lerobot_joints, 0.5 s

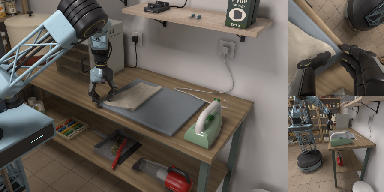R joints -42 51 63 112 -55 56 -91, 75 597 912, -2 -2 -100, -71 -70 3, 31, tips 0 -28 176, 30 25 178, 0 26 178, -30 25 178. Torso joints 488. Camera 965 -274 1631, -51 70 -50, 81 59 0
{"j1.pos": -42.1, "j2.pos": 50.7, "j3.pos": 63.3, "j4.pos": 112.5, "j5.pos": -54.9, "j6.pos": 55.9, "j7.pos": -91.3, "grip.pos": 20, "thumb_x.pos": 0.0, "thumb_y.pos": -28.0, "thumb_z.pos": 176.0, "index_x.pos": 30.3, "index_y.pos": 25.3, "index_z.pos": 177.9, "middle_x.pos": 0.0, "middle_y.pos": 25.9, "middle_z.pos": 178.2, "ring_x.pos": -30.3, "ring_y.pos": 25.1, "ring_z.pos": 177.9, "t1.pos": 488.2}

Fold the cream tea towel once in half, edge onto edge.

{"j1.pos": -44.3, "j2.pos": 47.9, "j3.pos": 63.1, "j4.pos": 106.2, "j5.pos": -52.6, "j6.pos": 55.6, "j7.pos": -81.0, "grip.pos": 20, "thumb_x.pos": 0.0, "thumb_y.pos": -28.4, "thumb_z.pos": 176.0, "index_x.pos": 30.3, "index_y.pos": 25.4, "index_z.pos": 178.6, "middle_x.pos": 0.0, "middle_y.pos": 26.5, "middle_z.pos": 178.1, "ring_x.pos": -30.3, "ring_y.pos": 25.5, "ring_z.pos": 178.5, "t1.pos": 488.6}
